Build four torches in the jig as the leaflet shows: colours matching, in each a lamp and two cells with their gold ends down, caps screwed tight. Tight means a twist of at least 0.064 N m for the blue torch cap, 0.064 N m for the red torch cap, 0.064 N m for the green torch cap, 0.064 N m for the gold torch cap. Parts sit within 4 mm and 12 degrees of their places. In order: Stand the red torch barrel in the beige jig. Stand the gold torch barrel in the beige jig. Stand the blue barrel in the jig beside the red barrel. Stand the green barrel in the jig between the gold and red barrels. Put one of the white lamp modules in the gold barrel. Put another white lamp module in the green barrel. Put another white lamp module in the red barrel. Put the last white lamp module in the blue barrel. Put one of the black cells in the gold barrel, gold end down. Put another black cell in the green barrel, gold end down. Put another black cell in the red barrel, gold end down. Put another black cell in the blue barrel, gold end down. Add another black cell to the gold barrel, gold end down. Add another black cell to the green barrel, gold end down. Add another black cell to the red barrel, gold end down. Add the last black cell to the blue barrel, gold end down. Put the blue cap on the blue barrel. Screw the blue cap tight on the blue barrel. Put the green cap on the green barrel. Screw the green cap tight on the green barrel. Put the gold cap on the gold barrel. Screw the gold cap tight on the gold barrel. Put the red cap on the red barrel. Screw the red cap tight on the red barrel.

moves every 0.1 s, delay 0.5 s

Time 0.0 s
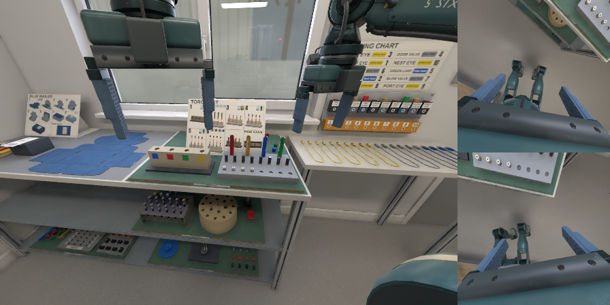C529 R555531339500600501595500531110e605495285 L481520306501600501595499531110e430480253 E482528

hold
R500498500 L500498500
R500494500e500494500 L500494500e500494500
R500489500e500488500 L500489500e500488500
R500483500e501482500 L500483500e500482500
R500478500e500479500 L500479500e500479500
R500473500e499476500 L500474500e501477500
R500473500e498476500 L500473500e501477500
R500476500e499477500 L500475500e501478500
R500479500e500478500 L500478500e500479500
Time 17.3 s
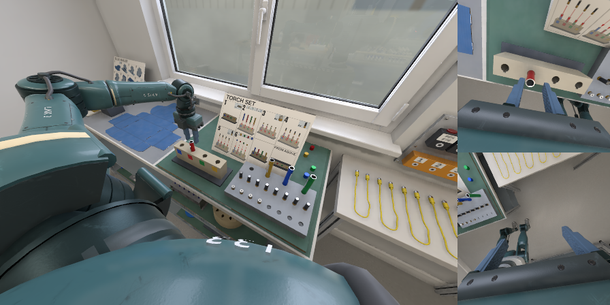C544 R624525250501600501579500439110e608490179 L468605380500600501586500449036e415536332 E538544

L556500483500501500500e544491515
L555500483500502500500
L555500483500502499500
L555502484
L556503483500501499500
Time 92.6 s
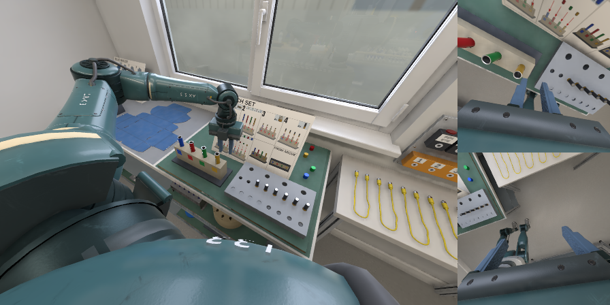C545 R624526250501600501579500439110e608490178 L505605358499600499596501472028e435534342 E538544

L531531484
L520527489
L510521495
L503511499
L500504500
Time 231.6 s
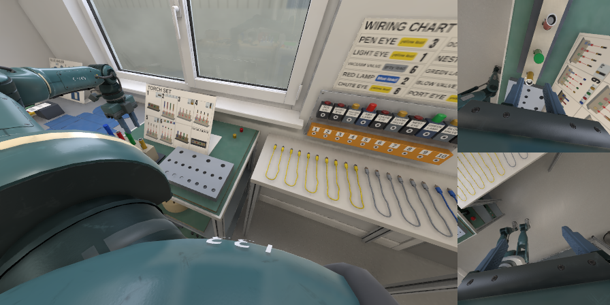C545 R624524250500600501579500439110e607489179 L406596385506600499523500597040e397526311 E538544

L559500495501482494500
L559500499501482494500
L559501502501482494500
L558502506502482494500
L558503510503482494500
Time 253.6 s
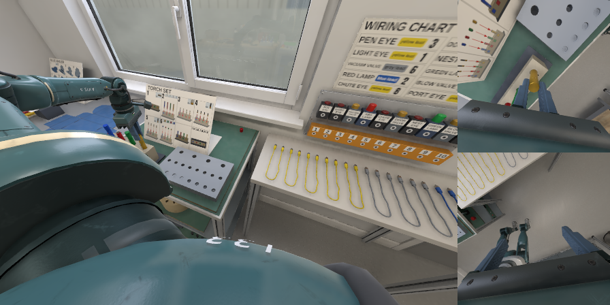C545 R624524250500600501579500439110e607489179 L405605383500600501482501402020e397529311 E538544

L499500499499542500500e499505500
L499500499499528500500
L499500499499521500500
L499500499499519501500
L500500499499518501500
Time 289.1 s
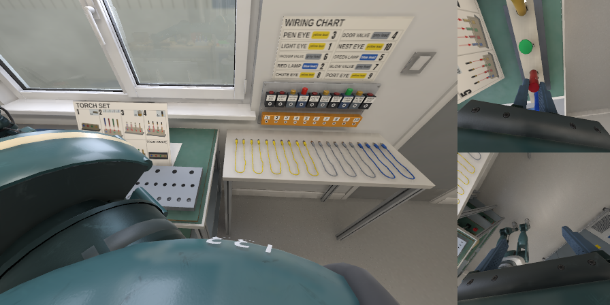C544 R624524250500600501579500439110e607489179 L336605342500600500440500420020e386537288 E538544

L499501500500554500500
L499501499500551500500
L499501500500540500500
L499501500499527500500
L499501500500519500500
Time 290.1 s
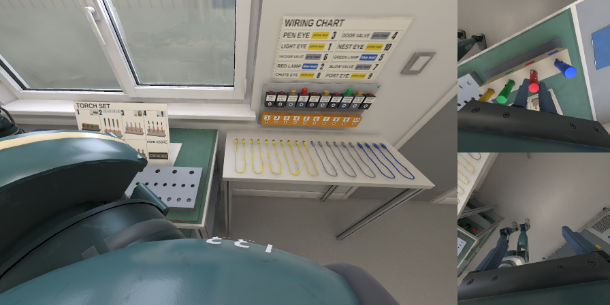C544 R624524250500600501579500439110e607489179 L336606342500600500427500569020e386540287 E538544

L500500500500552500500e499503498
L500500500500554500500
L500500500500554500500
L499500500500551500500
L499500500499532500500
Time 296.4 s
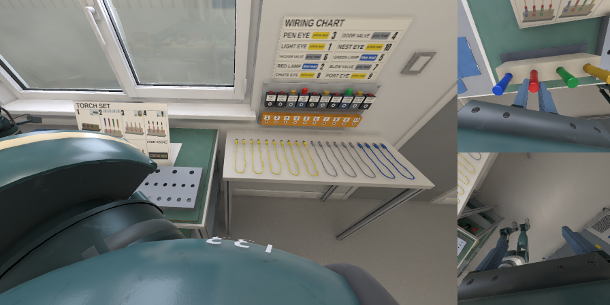C545 R624524250500600501579500439110e607489179 L336606342500600501588500453020e386535289 E538544

L500500500499557500500
L500500500499557500500e500505499
L500500499499557500500
L500499499500557499500
L499499499500555499500
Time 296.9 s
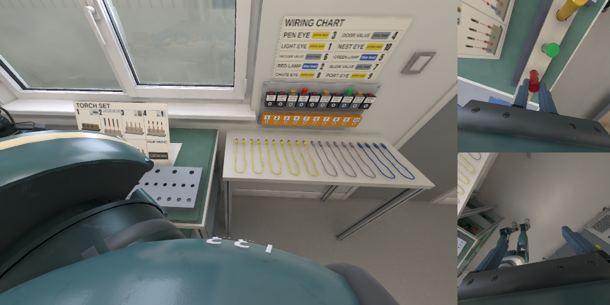C545 R624524250500600501579500439110e607489179 L336606342500600501495501400020e386537288 E538544

L499500500499542500500
L500500500499528500500
L500500500500521500500
L500499499500519500500
L500499499500519500500
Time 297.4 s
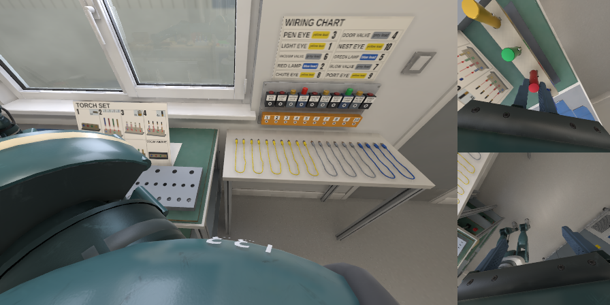C545 R624524250500600501579500439110e607489179 L336606342500600500417500444020e386538287 E538544

L500500500499521500500
L500500500499534500500e500505500
L500500500500548500500
L499499499500555500500
L499499500500557500500
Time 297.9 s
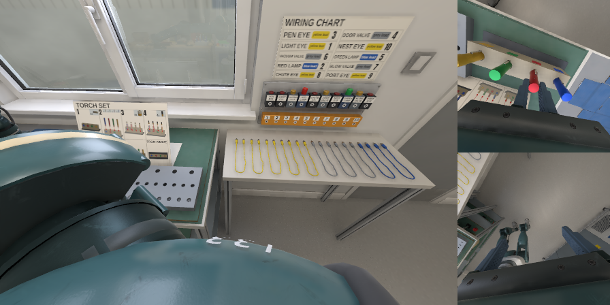C545 R624524250500600501579500439110e607489179 L336606342500600501400500499020e386538287 E538544

L500500500499557500500
L500500500499557500500
L500500500500557500500e499503498
L499499499500558500500
L499499500500558500500
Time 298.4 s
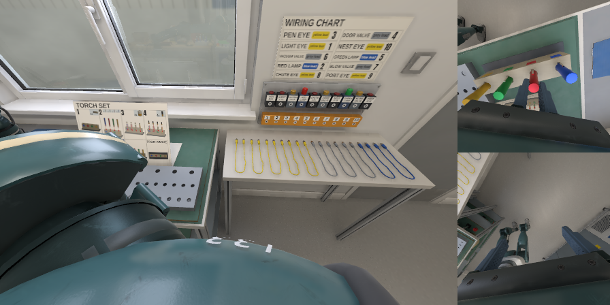C545 R624524250500600501579500439110e607489179 L336606342500600501420500560020e386540287 E538544

L500499500500554500500
L500500500499534500500
hold
L500500500500502500500
hold
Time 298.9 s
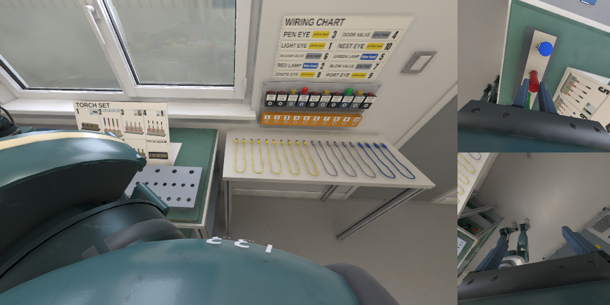C545 R624524250500600501579500439110e607489179 L336605342500600501520499598020e386540287 E538544

hold
L500500500499500500510
L500500500499500500509
hold
hold
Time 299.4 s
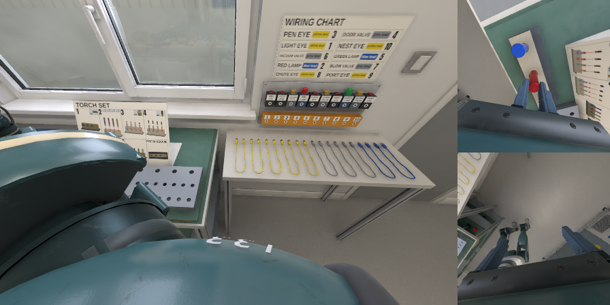C545 R624524250500600501579500439110e607489179 L336605342500600500557500582020e386540287 E538544

L500500500500496500500
Re501500500 L500500500500477501500e499502498
L500500500500456501500
L500500500501445501500
L500500500501443500500
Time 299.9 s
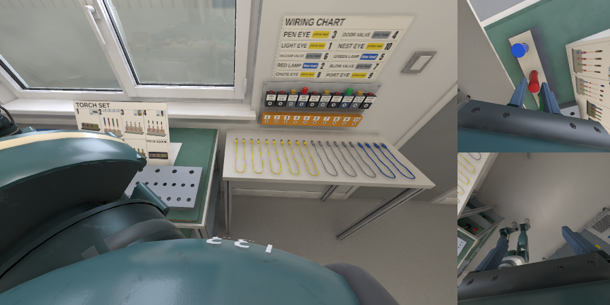C545 R624524250500600501579500439110e607489179 L336605342500600500558500582029e386540287 E538544

L500500499500443500500
L500500500500443500500e499500501
L500500500500443501500
L500500500500443501500
L500500500500443500500
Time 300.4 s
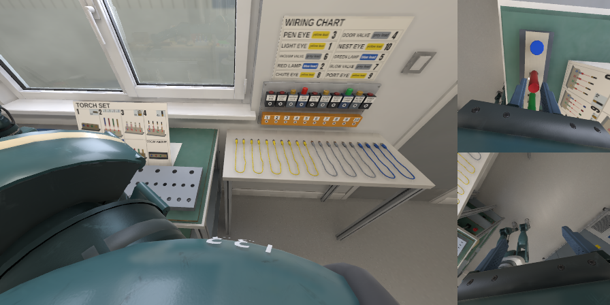C545 R624524250500600501579500439110e607489179 L336605342500600500509500600029e386540287 E538544

L500500500500443500500e500501501
L500500500500443501500
L500500500500442501500
L500500500500442501500
L500500500501443501500
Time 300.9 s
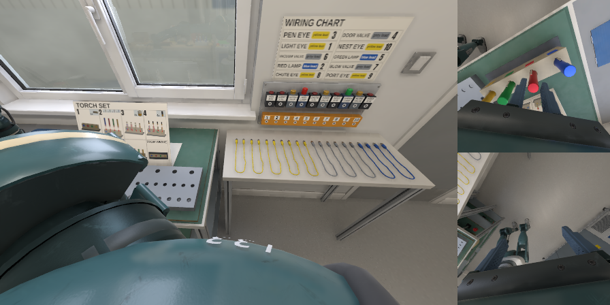C545 R624524250500600501579500439110e607489179 L336606342500600500420500560029e386539287 E538544

L500500500501443500500
L500500500500443500500e501500500
L500500500500443500500
L500500500500443500500
L499500499500442501500
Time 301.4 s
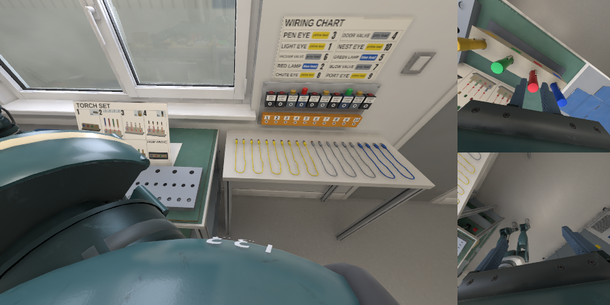C545 R624524250500600501579500439110e607489179 L336606342500600500408500462029e386538288 E538544

L500500501500443501500
L501500500500443500500e500499500
L500500500500443500500
L500500500500443500500
L500500500500443500500
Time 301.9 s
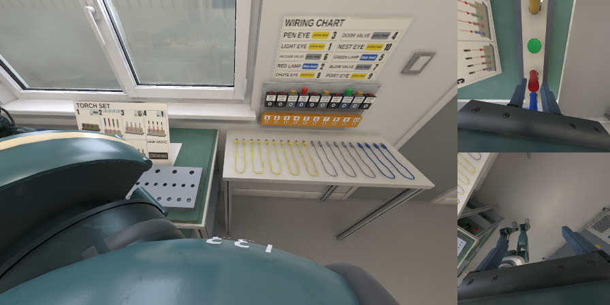C545 R624524250500600501579500439110e607489179 L335606342500600500495500400029e386536288 E538544

L500500500500443500500
L500500500500443501500e500497501
L500500500500443501500
L500499500500447500500
L500500500500466500500
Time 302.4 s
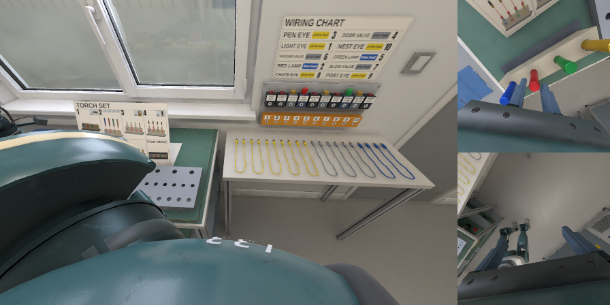C545 R624524250500600501579500439110e607489179 L336606342500600500583500444029e386535289 E538544

L500500500500486500500
hold
L500500499500500500487
L500500500500501500500
hold
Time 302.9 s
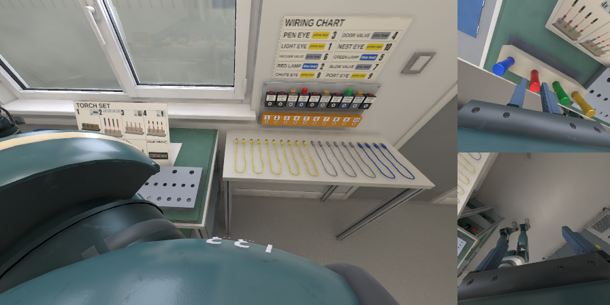C545 R624524250500600501579500439110e607489179 L336606342500600500593500537029e387533290 E538544

hold
hold
L500500500500500500495
hold
hold
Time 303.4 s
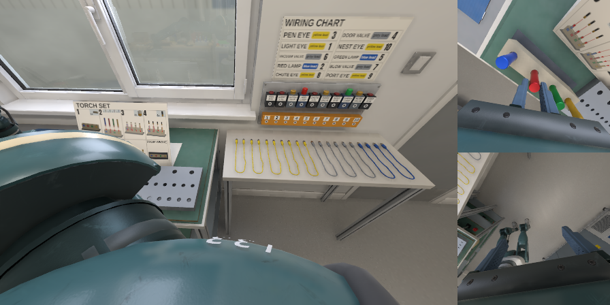C545 R624524250500600501579500439110e607489179 L336606342500600500591500542020e387533290 E538544

L500500500500523500500
L500500500500546500500e498506496
L500500500500556499500
L500500500500557499500
L500500500500558500500
L500500500500557500500
L500500500500557500500
L500500500499557500500e499506499
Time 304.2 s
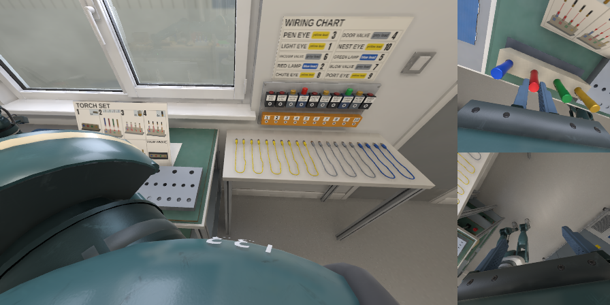C545 R624524250500600501579500439110e607489179 L336606342500600500600500492020e386535289 E538544

L500500500499557500500
L500500499499557499500
L500500499500557499500
L500499499500557500500
L500499500500557500500
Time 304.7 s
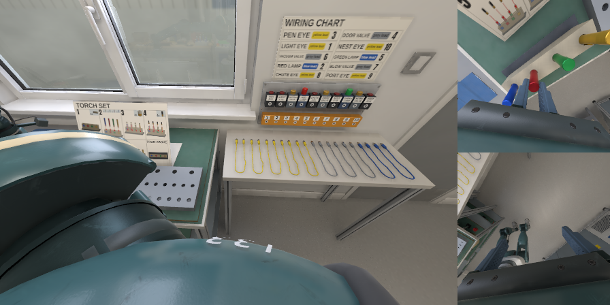C545 R624524250500600501579500439110e607489179 L336606342500600501553501415020e386535288 E538544

L500500500499557500500e500504500
L500500500499557500500
L500500499499558500500
L499499499500558499500
L499499499500557499500e500505499
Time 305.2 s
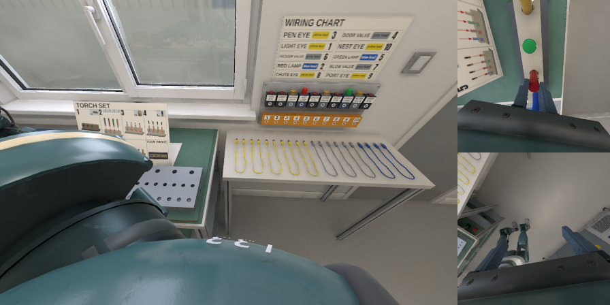C545 R624524250500600501579500439110e607489179 L336606342500600501446501416020e386537287 E538544

L500500500499557500500
L500500500499557500500
L500500500500557500500
L499499499500557500500
L499499499500558500500
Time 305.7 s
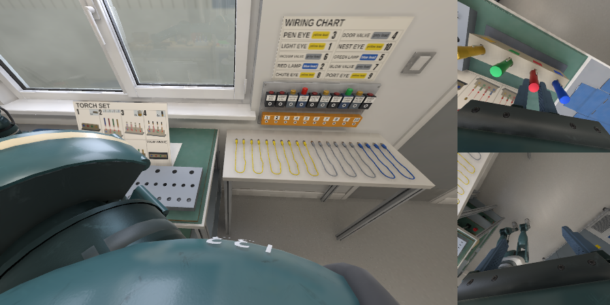C545 R624524250500600501579500439110e607489179 L336606342501600501400501492020e386538287 E538544

L500500500499557500500e499504500
L500500500499557500500
L500500500500557500500
L500499500500557500500
L500499500500553500500
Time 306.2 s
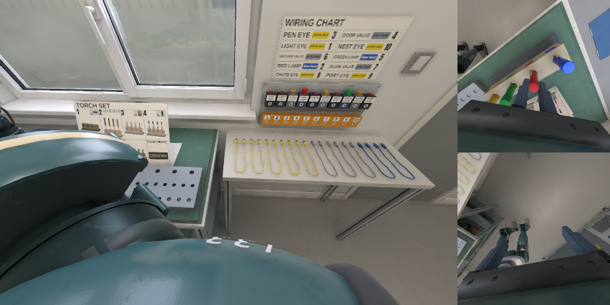C545 R624524250500600501579500439110e607489179 L336606342500600500442500582020e386539287 E538544

L500499500499535500500
hold
hold
L500500499500500500500
hold
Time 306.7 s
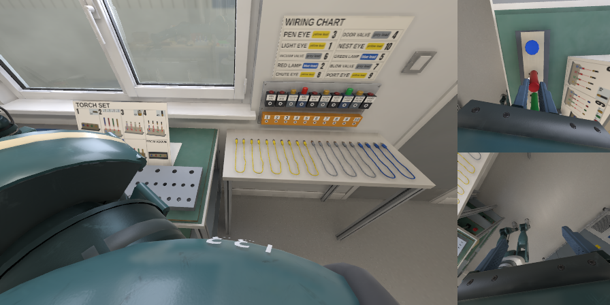C545 R624524250500600501579500439110e607489179 L336605342500600501539499592020e386540286 E538544

L500500500500500500510
L500500500499500500509
hold
hold
L500500500500497500500
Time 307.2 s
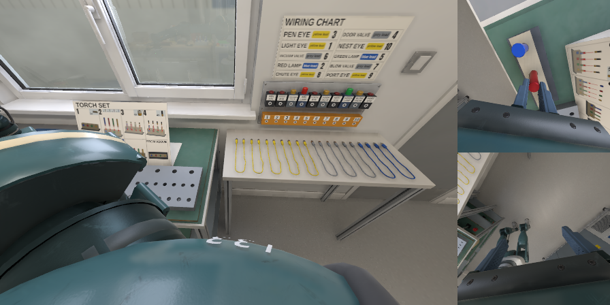C545 R624524250500600501579500439110e607489179 L336605342500600501557499582020e386540287 E538544

Re501500500 L500500500500478500500e500503499
L500500500500458501500
L499500500500448501500
L500500500500446500500
L500500500501445500500
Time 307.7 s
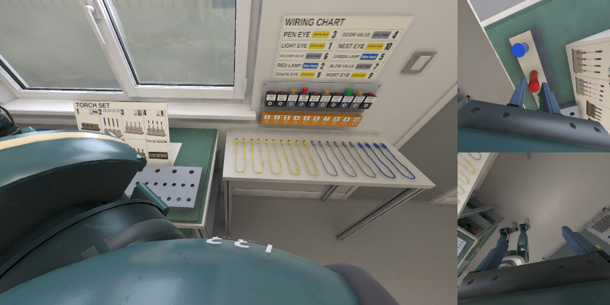C545 R624524250500600501579500439110e607489179 L336605342500600500556500583029e386540287 E538544

L500500500500445501500e499499499
L500500499500446501500
L500500500500446500500
L500500500500445500500
L500500501500446500500e501500500
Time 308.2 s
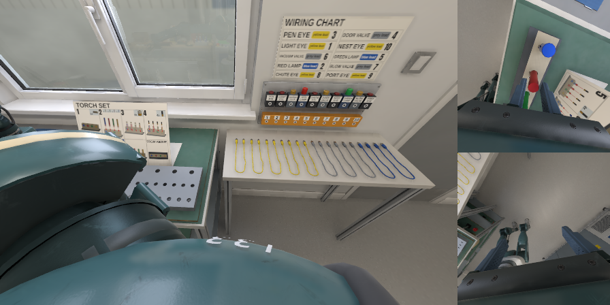C545 R624524250500600501579500439110e607489179 L336605342500600500473500596029e386540287 E538544

L500500500500446501500
L500500500500445501500
L500500500500445501500
L500500500501446501500
L500500500500446500500e501501499
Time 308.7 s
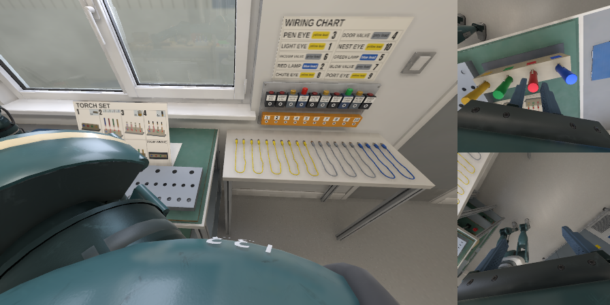C545 R624524250500600501579500439110e608490179 L336606342500600500405500531029e386539288 E538544

L500500499500449500500
L500500500500467500500
L500500500500487500500
L500500500
L500500500500500500487
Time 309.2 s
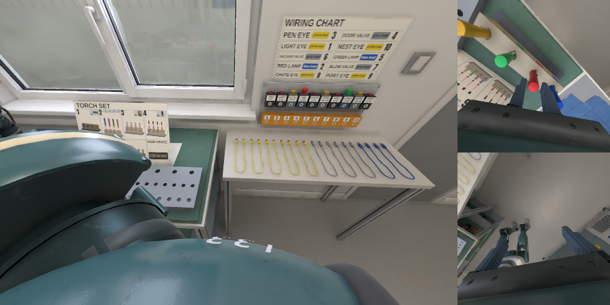C545 R624524250500600501579500439110e608490179 L335606342500600500421500439029e386538288 E538544

hold
hold
hold
hold
L500500500500500500495
